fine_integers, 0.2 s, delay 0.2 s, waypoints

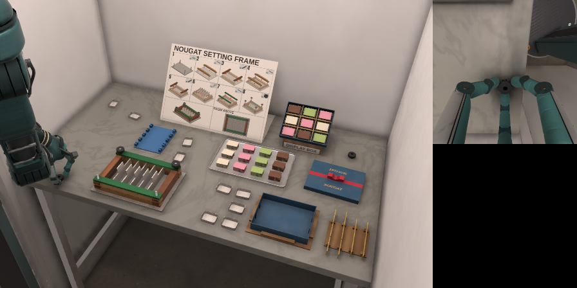R 0 391 18, 0 0 -100, -86 -52 0, 26, tips 0 -21 153, 19 11 153, -18 10 153. Base. Camera 381 -724 1012, 10 77 -63, 99 -14 0
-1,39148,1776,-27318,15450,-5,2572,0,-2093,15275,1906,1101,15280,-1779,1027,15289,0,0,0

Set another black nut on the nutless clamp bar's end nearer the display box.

-2,39163,2878,-27319,15450,-6,828,0,-1561,15029,1163,704,14966,-1038,582,14972,-5,0,-3
